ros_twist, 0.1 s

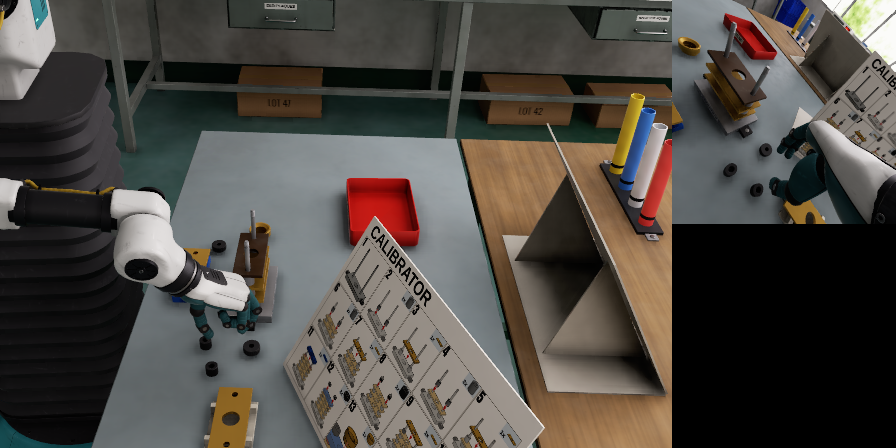R 411 -515 887, 0 0 -100, 95 32 0, 36, tips 15 22 124, 23 72 126, 7 72 125, -10 40 66, -21 39 60. Base. Camera 498 -1347 1683, 8 81 -58, 100 -8 3

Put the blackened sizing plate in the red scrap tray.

twist: {linear: {x: 0.040, y: 0.052, z: 0.078}, angular: {x: 0.00, y: 0.00, z: -0.13}}
gripper: {position: 0.036}
thumb: {thumb_x: 0.000, thumb_y: 0.000, thumb_z: 0.000}
index: {index_x: 0.000, index_y: 0.000, index_z: 0.000}
middle: {middle_x: 0.000, middle_y: 0.000, middle_z: 0.000}
ring: {ring_x: 0.000, ring_y: 0.000, ring_z: 0.000}
little: {little_x: 0.000, little_y: 0.000, little_z: 0.000}
cmd_vel: {linear: {x: 0.000, y: 0.000}, angular: {z: 0.00}}
